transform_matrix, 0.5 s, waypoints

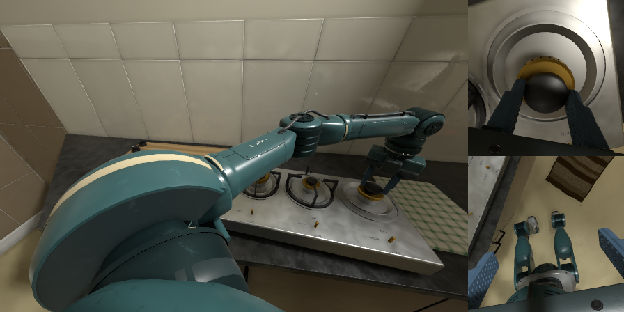R 403 -107 479, 0 0 -100, 0 -100 0, 110. L 633 163 140, 0 -1 -100, 29 -96 1, 44. Base. Head 60 34. Camera 73 77 493, 41 72 -56, 87 -50 0
right matrix: 1.000 -0.001 0.000 0.403 -0.001 -1.000 0.000 -0.107 0.000 0.000 -1.000 0.479; gripper: 0.110
left matrix: 0.957 0.289 -0.005 0.633 0.289 -0.957 -0.010 0.163 -0.008 0.008 -1.000 0.140; gripper: 0.044
base: 0.000 0.000 0.000
head: 1.051 0.599

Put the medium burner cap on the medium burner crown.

left matrix: 0.957 0.290 -0.004 0.632 0.290 -0.957 -0.008 0.164 -0.006 0.007 -1.000 0.134; gripper: 0.037
